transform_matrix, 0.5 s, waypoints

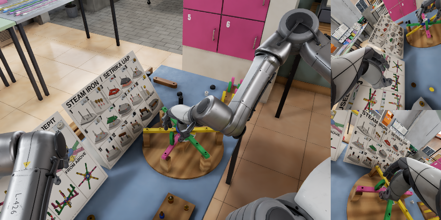R 540 160 156, 17 6 -98, 97 15 18, 49, tips 13 18 134, 25 83 135, 7 84 135, -11 44 71. L 484 533 244, 0 0 -100, -92 40 0, 32, tips 15 -27 134, 25 -75 135, 7 -75 135, -11 -44 71. Base. Camera -8 464 804, 68 -34 -66, -46 -89 -2
right matrix: -0.155 0.973 0.172 0.540 0.987 0.148 0.057 0.160 0.030 0.178 -0.984 0.156; gripper: 0.049; thumb: 0.013 0.018 0.134; index: 0.025 0.083 0.135; middle: 0.007 0.084 0.135; ring: -0.011 0.044 0.071
left matrix: -0.400 -0.916 0.002 0.484 -0.916 0.400 -0.001 0.533 0.000 -0.002 -1.000 0.244; gripper: 0.032; thumb: 0.015 -0.027 0.134; index: 0.025 -0.075 0.135; middle: 0.007 -0.075 0.135; ring: -0.011 -0.044 0.071
base: 0.000 0.000 0.000

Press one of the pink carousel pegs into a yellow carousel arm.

right matrix: -0.266 0.959 0.094 0.548 0.964 0.263 0.045 0.149 0.018 0.102 -0.995 0.203; thumb: 0.013 0.017 0.134; index: 0.025 0.084 0.135; ring: -0.011 0.044 0.072
left matrix: -0.400 -0.916 0.004 0.484 -0.916 0.400 0.000 0.533 -0.001 -0.003 -1.000 0.244; thumb: 0.014 -0.026 0.134; index: 0.025 -0.074 0.135; middle: 0.007 -0.076 0.135
